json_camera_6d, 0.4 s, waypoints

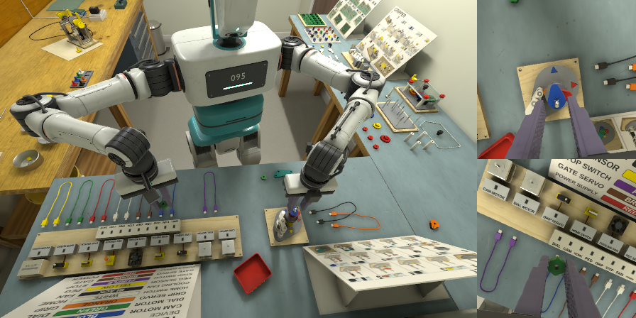R -219 129 623, -2 59 81, -92 29 -24, 23. L 185 151 683, -2 59 81, 100 -6 7, 32. Base. Camera 782, 2 -59 -81
{"right": {"position": [-0.219, 0.129, 0.623], "rotation": [0.380, 0.752, -0.539, -0.924, 0.294, -0.243], "gripper": 0.023}, "left": {"position": [0.185, 0.151, 0.683], "rotation": [-0.094, -0.805, 0.586, 0.995, -0.064, 0.071], "gripper": 0.032}, "base": [0.000, 0.000, 0.000]}

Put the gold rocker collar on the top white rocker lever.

{"right": {"position": [-0.219, 0.129, 0.622], "rotation": [0.380, 0.752, -0.539, -0.924, 0.294, -0.243], "gripper": 0.000}, "left": {"position": [0.258, 0.071, 0.783], "rotation": [-0.102, -0.806, 0.583, 0.995, -0.070, 0.078], "gripper": 0.029}, "base": [0.000, 0.000, 0.000]}
